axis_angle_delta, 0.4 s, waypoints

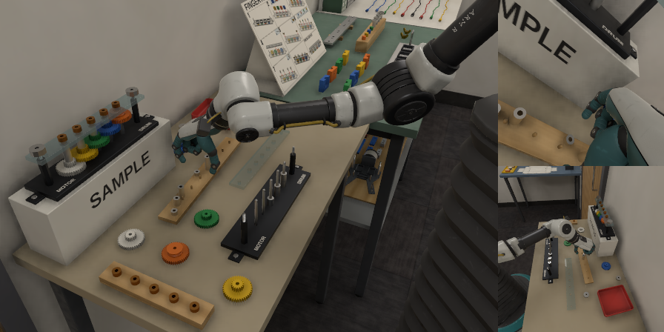R 496 -480 40, 0 0 -100, 71 -70 0, 45, tips 15 5 122, 15 86 121, 6 44 74, -10 40 66, -21 39 59. Base. Camera 605 302 608, -23 -77 -59, -96 28 0

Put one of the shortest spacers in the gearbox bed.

position: 0.0 0.0 -0.2; gripper: 2.0; thumb: 0.2 1.8 -1.6; index: 0.2 -1.8 -1.3; middle: 0.0 0.0 0.0; ring: 0.0 0.0 0.0; little: 0.0 0.0 0.0
base: 0.0 0.0 0.0
